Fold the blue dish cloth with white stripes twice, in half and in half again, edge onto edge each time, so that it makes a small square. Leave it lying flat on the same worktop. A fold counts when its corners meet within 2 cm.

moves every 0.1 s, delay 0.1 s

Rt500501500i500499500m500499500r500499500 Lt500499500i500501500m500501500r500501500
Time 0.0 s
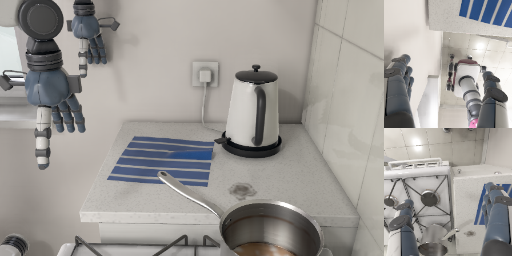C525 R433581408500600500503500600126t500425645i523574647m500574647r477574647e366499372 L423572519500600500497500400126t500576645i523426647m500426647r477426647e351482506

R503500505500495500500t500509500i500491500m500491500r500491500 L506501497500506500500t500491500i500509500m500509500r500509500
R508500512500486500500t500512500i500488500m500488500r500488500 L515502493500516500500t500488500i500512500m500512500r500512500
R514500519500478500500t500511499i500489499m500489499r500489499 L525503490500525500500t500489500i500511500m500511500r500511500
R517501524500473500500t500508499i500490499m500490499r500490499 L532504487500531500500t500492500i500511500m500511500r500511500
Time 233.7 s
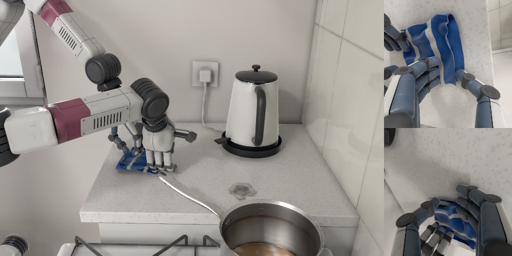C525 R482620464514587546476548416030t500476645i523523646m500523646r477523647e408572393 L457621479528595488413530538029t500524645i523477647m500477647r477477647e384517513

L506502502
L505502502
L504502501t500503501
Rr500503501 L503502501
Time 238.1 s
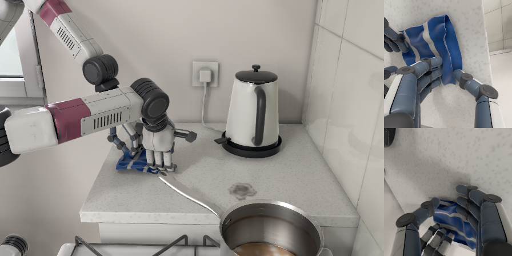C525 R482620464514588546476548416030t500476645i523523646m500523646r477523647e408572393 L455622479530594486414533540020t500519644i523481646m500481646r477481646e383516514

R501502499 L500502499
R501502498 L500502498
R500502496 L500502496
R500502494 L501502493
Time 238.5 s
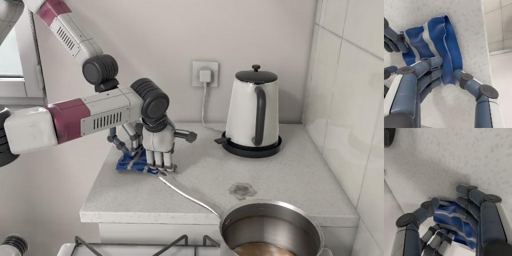C525 R482620463514587546476548416030t500476645i523523646m500523646r477523647e408572393 L455622479530594486414533540020t500519644i523481646m500481646r477481646e383516514

R501502491 L501502490
R502501489 L501502489
R501501488r500505501 L501502488
R501502488 L501502488
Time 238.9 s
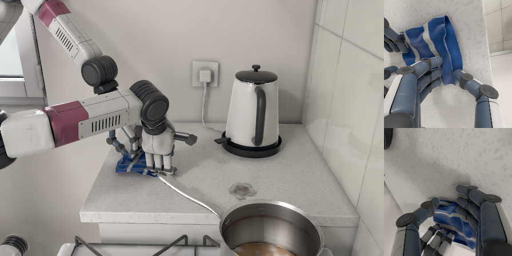C525 R482620459514587546476548416030t500476645i523523646m500523646r477522647e407572390 L455622475530594486414533540020t500519644i523481646m500481646r477481646e383516511

R501501489 L501502489
R501501492 L500502491
R501499496r500506501 L500501495
R501496498500501501500 L500498498
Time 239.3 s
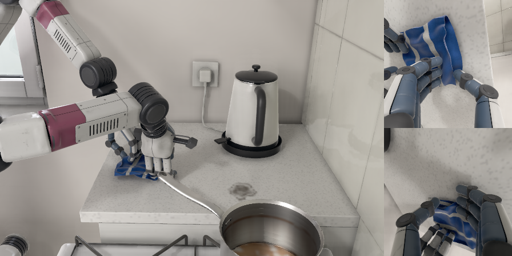C525 R483620456514587546476548416030t500476645i523523646m500523646r477522647e407572387 L455622471529594486414533540020t500519644i523481646m500481646r477481646e384517508

R501490500500503502500 L499493499500500499500
R500484502501504502500 L498488499t500505501i500496500m500496500r500496500
R500483502501503501500r500498499 L498488500r500496501
R500488502500503501500r500496499 L499491500
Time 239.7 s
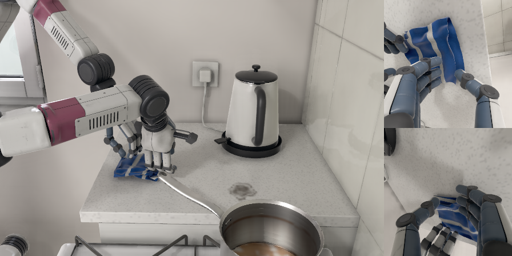C525 R483615456514587547471549417030t500476645i523523646m500523646r477527647e407570387 L455618470530594486415534540025t500522645i523480646m500480646r477479646e382515508

R500495501500502501500 L500496500
hold
R500499500
hold
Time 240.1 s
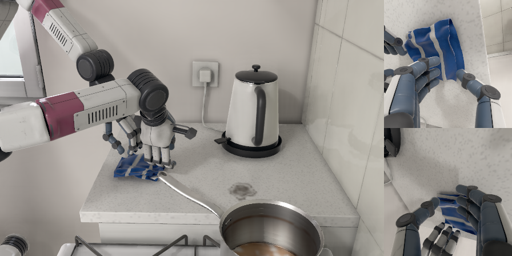C525 R483613456514588546469548418030t500475645i523523646m500523646r477524647e407568388 L454617470530594486415534540029t500524645i523477646m500478646r477477647e380514509

R501501501 Lt500496500i500503500m500504500r500505499
R503501505500504500500 L498501501500500501500t500490500i500510500m500509500
R505500510500508499500 L497501502501501501500t500495500m500504500r500505500
R507499514499511498500 L496502503501501501500t500495500i500504500m500505500r500504500
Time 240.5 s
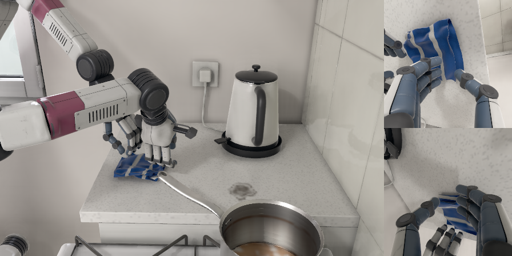C525 R483613457515587546468548419030t500476645i523523646m500523646r477524646e407568389 L454617471530594486414533540023t500521645i523480646m500481646r477480646e380514509

R508499515499512498500 L496503502501501502500t500496500i500503500m500504500r500504500
R509501513500513499500 L498503502t500499500i500499500m500501500r500502500
R509503509500512499500 L499504502t500494498i500503499m500502499r500503499
R508506507500511499500 L500505501501500501500t500499500i500501500m500501500r500503500
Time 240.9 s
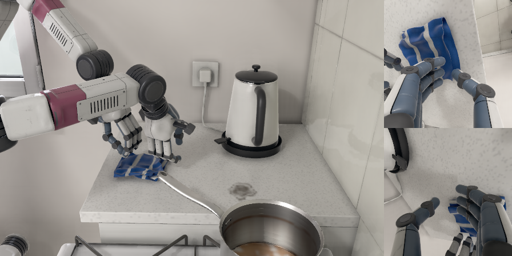C525 R487613463525587542453549426030t500476645i523523646m500523646r477524646e407566393 L453618472528595487414531541013t500516645i523486646m500486646r477484646e381514509

R507509505500510500500 L501506500t500495498i500502499m500503499r500502499
R506511504500508500500 L501507500500500502500t500490496i500505498m500506498r500504498
R505511502500506500500 L501507500500500502500t500501501i500500501m500500501r500501501
R504510501500504500500 L501506500501500502500t500499500i500500501m500500501r500500501
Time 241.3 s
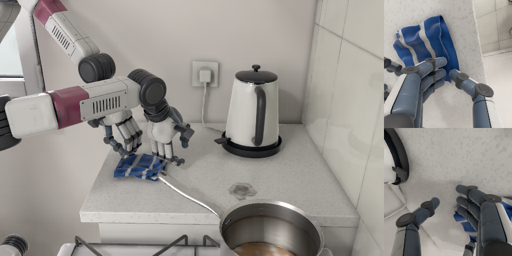C525 R490616465531587538444549433030t500476645i523523646m500523646r477524646e407567397 L453620472526596487414529541002t500509642i523489645m500490645r477488645e382515509

R502509500500503500500 L501506500501500502500t500505502i500498501m500497501
R501508500 L501505500501500502500
R501506500 L500504500
Lt500502501
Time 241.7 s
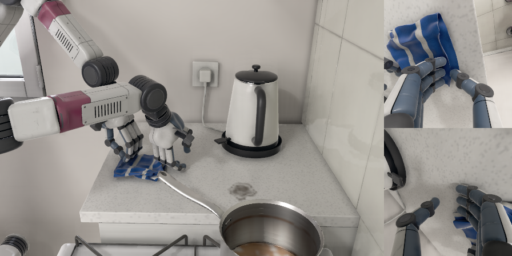C525 R491620465532587537442549435030t500476645i523523646m500523646r477524646e407568398 L453623472523597489413526542008t500513644i523488646m500487646r477487646e384517508

hold
Lt500503501
hold
Lt500504502
L501501500
L502501500
L503502500t500504502
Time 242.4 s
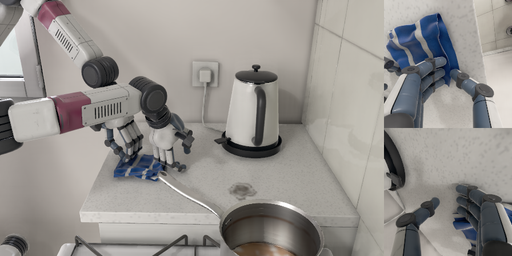C525 R491620465532587537442549435030t500476645i523523646m500523646r477524646e407569398 L453622472523597489413526542009t500513644i523488646m500487646r477487646e384517508

R501500500 L504502500t500504502
L505502500t500504502
L506502500
L507502500
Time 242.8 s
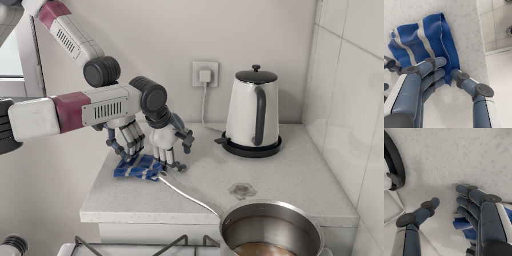C525 R491620465532587537442549435030t500476645i523523646m500523646r477524646e407569398 L454622472523597489413526542010t500514645i523488646m500487646r477487646e385518508

L507502500t500504501
L506502500
L505502500
L504502500
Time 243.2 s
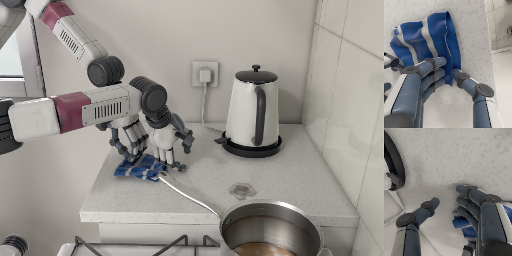C525 R491620465532587537442549435030t500476645i523523646m500523646r477524646e407569398 L457622472523597489413525542011t500515645i523488646m500487646r477487646e386519508

L503503500
L502503500t500502501
hold
hold
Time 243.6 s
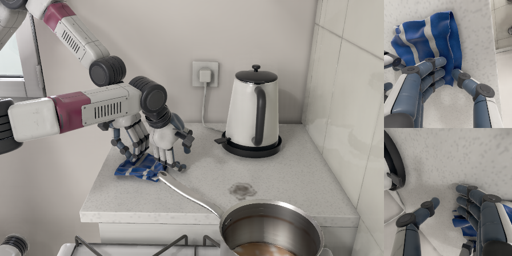C525 R491620465532587537442549435030t500476645i523523646m500523646r477524646e407569398 L458622472523597489413526542012t500516645i523488646m500487646r477487646e387520508

L502503500t500501501
R500501500500498500500 L503503500
R500501500500497499500 L503503500501501501500
R501500500500497499500 L503503500501501502500
R501500500500497500500 L504503500502502504500
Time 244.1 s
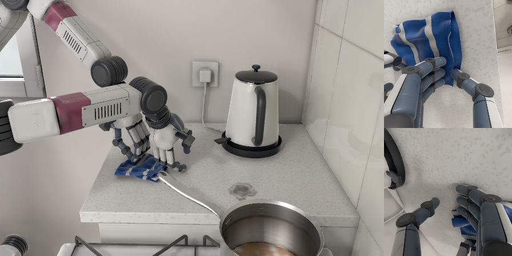C525 R491620465532587537444549433030t500476645i523523646m500523646r477523646e407569398 L459622472522597489413525542010t500515645i523488646m500487646r477487646e388521508

R500501501500496500500 L503504500503502506500
R500501501501497500500 L502504499504503508500
R500500500501498500500 L502505499505504509500
R501500500500498500500 L501505499504504508500
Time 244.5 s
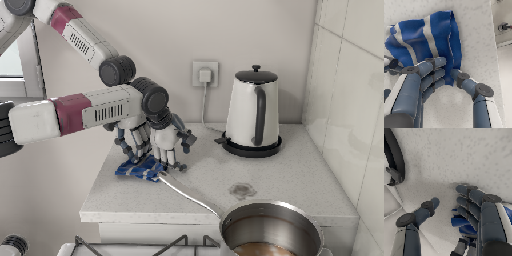C525 R491620465530587540447550431030t500476645i523523646m500523646r477523646e408570398 L460623471512599493413514547010t500514645i523488646m500487646r477487646e391524507

L501504499503503506500
R500501500500499500500 L500504500502501504500
Lt500504501
L500504500i500499501
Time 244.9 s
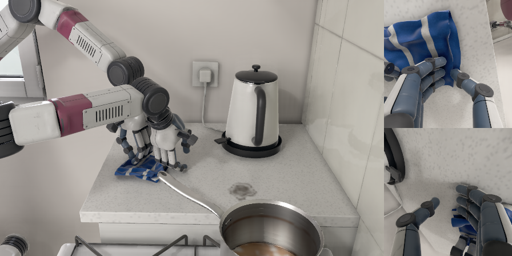C525 R491620465529587540449550430030t500476645i523523646m500523646r477523646e408570398 L460623471504600497413505550009t500514645i523487646m500487646r477488646e394529505

Lm500500501r500499501
R501500500 L500504500500501500500
R502498500 L499504500500501499500
R502495501 L499504501
R501492501 L499504501500500499500t500503502
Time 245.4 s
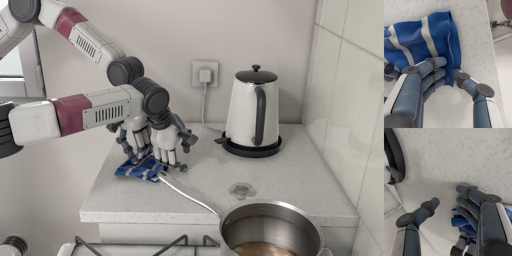C525 R491620465529587540449550430030t500476645i523523646m500523646r477523646e408570399 L460623471505600497414506550010t500515645i523488646m500487647r477487647e394528505

R500490501500499500500 L498505501500500499500
R499488503 L495505501499500499500
R497487505 L493505501499500499500
R495487507500499500500 L492505501
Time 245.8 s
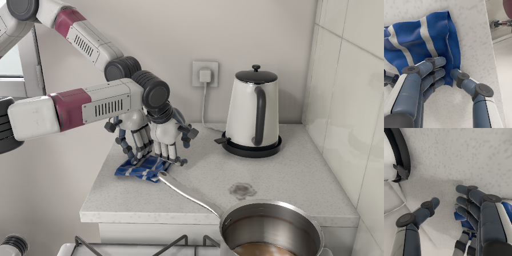C525 R491616466529587540450550429030t500476645i523523646m500523646r477523646e407568400 L459623471507600496414508550009t500514645i523487647m500487647r477487647e393527506

R494489507 L492505501500500499500t500505502i500499500
R493493508501497500500 L492505501t500506502
R492495508501495500500 L493505502
R491496508501493499500 L493505501500500500500t500507502
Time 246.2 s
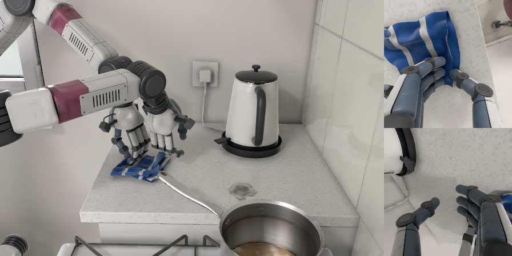C525 R489611469528587541451550429030t500476645i523523646m500523646r477523646e407566400 L456623472509599496414510550009t500513645i523486647m500487647r477487647e391524506

R490497508501492499500 L493505501
R491498507501493500500 L494505501i500501500
R494500505500495500500 L496505501t500508502m500501499
R497500503500497500500
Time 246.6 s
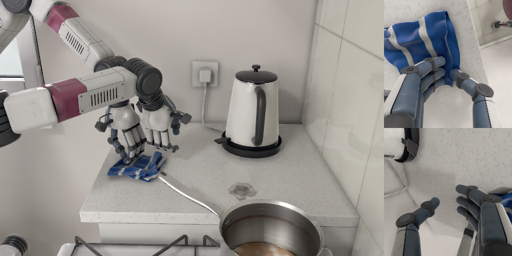C525 R484610472525586545459551425030t500476645i523523646m500523646r477523646e407565398 L454623472509599495414511550009t500513645i523486647m500487647r477487647e389523507

Li500501500
hold
R501501500
R500501500500499500500 Lt500507503
R497502501500496500500
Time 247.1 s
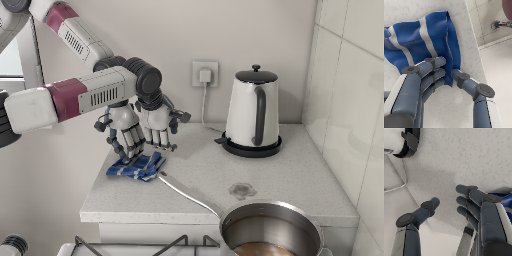C525 R484610473524586546461551424030t500476645i523523646m500523646r477523646e407566398 L453623472509599495414510550010t500515644i523487647m500487646r477487647e389522507

R493503501500493500500
R491506502500492500500
R492507502500492500500
R495508501500494501500
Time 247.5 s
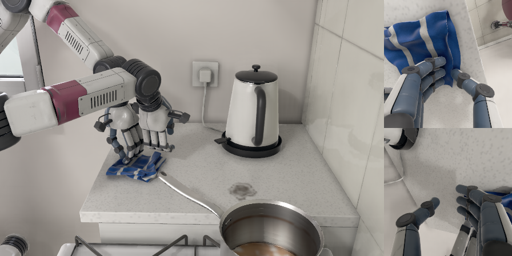C525 R481611473520586548468552421030t500476645i523523646m500523646r477523646e407567397 L453623472509599495414510550010t500515645i523487647m500487646r477487647e389522507

R498509500
R502510499500500500500 Li500501500
R505511498500502500500
R507511497500503500500
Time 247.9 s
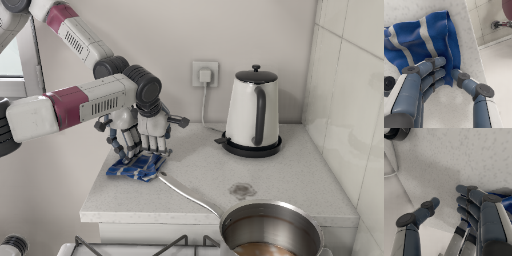C525 R480615474517586549472551419030t500476645i523523646m500523646r477523646e407569396 L453623472509599495414510550010t500515645i523487647m500487646r477487647e389522507

R507509497500504500500
R507506497499505500500 Lt500507503
R507505497499506500500
R507505497499506500500
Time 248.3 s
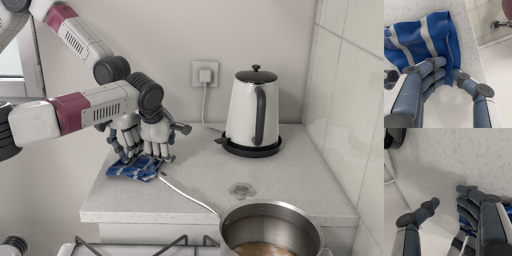C525 R482618472520586547467551421030t500476645i523523646m500523646r477523646e408570397 L453623472509599495414510550010t500515645i523487647m500487646r477487647e389522507

R507506497499506501500
R506505498498506501500
R505505498498505501500
hold
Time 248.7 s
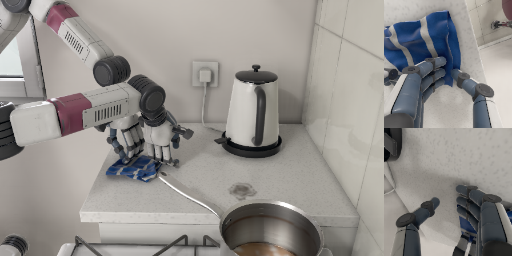C525 R485620471523587544460549423030t500476645i523523646m500523646r477523646e408571399 L453623472509599495414510550010t500515645i523487647m500487646r477487647e389522507

Li500500499
Rr500501501
hold
Rr500502501 Li500499500
hold
Rr500503501 Lt500507502
R501497500
R501492500500499499500r500504501
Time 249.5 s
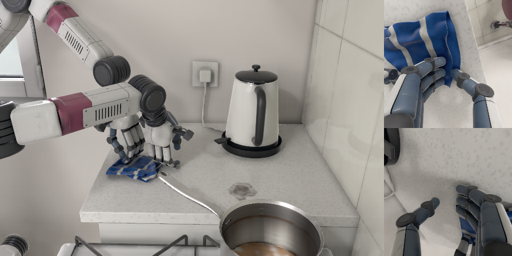C525 R485621470523588542458548423030t500476645i523523646m500523646r477521646e408571399 L453623472509599496414510550009t500514645i523487646m500487646r477487647e389522507

R501489500500498499500r500503501 Li500500501
R500489499500497500500r500501500
R497491498501495500500r500499500
R494492496501492500500 Lt500506502
